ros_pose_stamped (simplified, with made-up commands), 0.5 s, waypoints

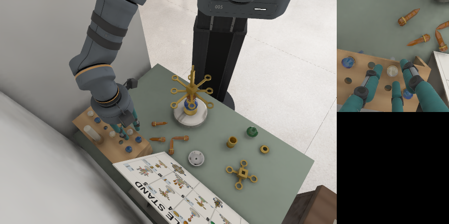R 563 -264 121, 0 0 -100, -43 90 0, 40. Base. Camera 792 -32 706, -48 -17 -86, -21 97 -7
pose: {position: {x: 0.5628, y: -0.2643, z: 0.1211}, orientation: {x: 0.220, y: -0.975, z: -0.003, w: 0.000}}
gripper: {position: 0.0403}
base: {forward: 0.0000, left: 0.0000, turn_left: 0.000}

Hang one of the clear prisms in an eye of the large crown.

pose: {position: {x: 0.5636, y: -0.2648, z: 0.1104}, orientation: {x: 0.220, y: -0.975, z: -0.002, w: -0.001}}
